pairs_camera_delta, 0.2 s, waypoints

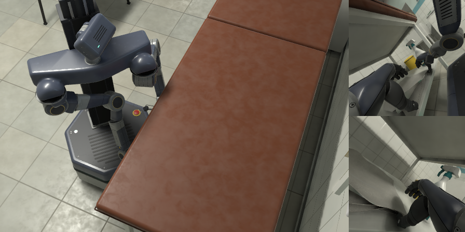R -81 358 1970, 48 81 34, 54 3 -84, 59, tips 18 8 121, 21 82 125, 4 82 125, -12 83 121, -27 85 109. L -54 134 2066, 7 97 23, -8 -22 97, 80, tips 15 1 125, 21 -94 126, 4 -94 125, -13 -95 122, -28 -96 107. Camera 2073, 0 -57 -82

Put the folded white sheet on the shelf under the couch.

R: position x=-2 y=+1 z=-1 rotation rx=+0.0 ry=-0.2 rz=+0.1 grip=+7 thumb thumb_x=-3 thumb_y=-7 thumb_z=-1 index index_x=+0 index_y=+0 index_z=+0 middle middle_x=+0 middle_y=+0 middle_z=-1 ring ring_x=+0 ring_y=+0 ring_z=+0 | L: grip=+1 thumb thumb_x=+0 thumb_y=+0 thumb_z=+0 index index_x=+0 index_y=+0 index_z=+0 middle middle_x=+0 middle_y=+0 middle_z=+0 ring ring_x=+0 ring_y=+0 ring_z=+0
